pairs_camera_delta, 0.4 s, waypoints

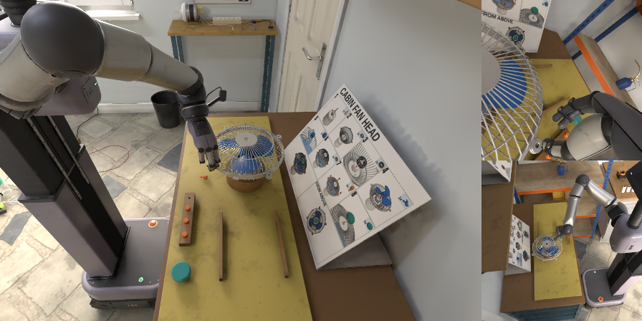R -78 1 676, -2 71 70, 37 65 -66, 24, tips 13 21 104, 19 58 105, 6 58 105, -8 34 55. Base. Camera 630, 1 -72 -69

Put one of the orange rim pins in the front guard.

position x=-1 y=+6 z=+6 thumb thumb_x=+0 thumb_y=+0 thumb_z=+0 index index_x=+1 index_y=+0 index_z=+0 middle middle_x=+0 middle_y=+0 middle_z=+0 ring ring_x=+0 ring_y=+0 ring_z=+0
